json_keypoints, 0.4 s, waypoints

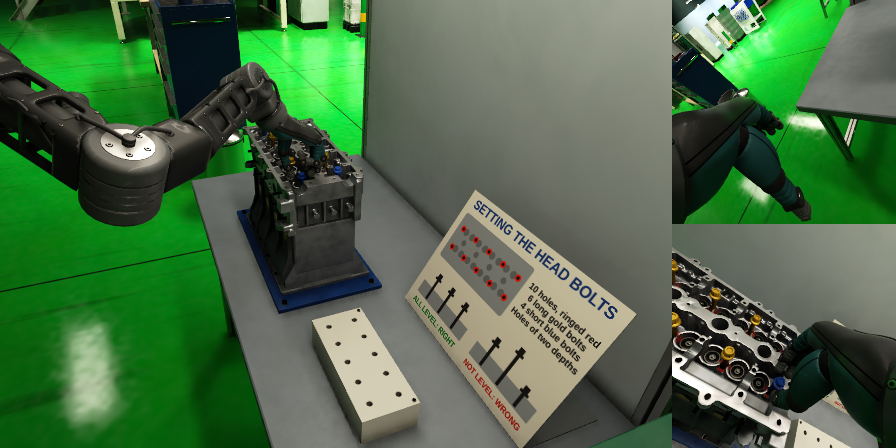R 432 -600 312, 3 3 -100, 64 -77 -1, 24, tips 15 27 125, 24 66 126, 7 66 125, -10 40 65. L 576 -4 163, 0 0 -100, -100 0 0, 96, tips 15 12 123, 21 -106 124, 4 -106 125, -13 -107 122. Camera -445 -968 782, 80 26 -54, 31 -95 0
{"right": {"points": [428.6, -604.2, 432.1, 417.7, -583.3, 312.5, 445.7, -617.0, 312.0], "thumb": [15.1, 27.1, 124.6], "index": [23.9, 65.8, 125.6], "middle": [6.6, 65.9, 125.2], "ring": [-9.9, 40.0, 65.3]}, "left": {"points": [576.0, -4.0, 283.2, 518.0, -4.0, 163.3, 634.0, -4.0, 163.2], "thumb": [15.0, 12.0, 123.1], "index": [21.1, -105.6, 124.2], "middle": [4.0, -106.2, 125.3], "ring": [-12.6, -106.9, 121.5]}}

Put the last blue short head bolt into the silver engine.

{"right": {"points": [428.6, -604.6, 451.8, 396.1, -557.8, 332.4, 467.3, -643.5, 331.4], "thumb": [15.1, -8.5, 124.3], "index": [23.5, 102.0, 125.4], "middle": [6.7, 102.6, 125.9], "ring": [-9.9, 40.0, 65.4]}, "left": {"points": [576.0, -4.0, 283.3, 518.0, -4.0, 163.3, 634.0, -4.1, 163.3]}}
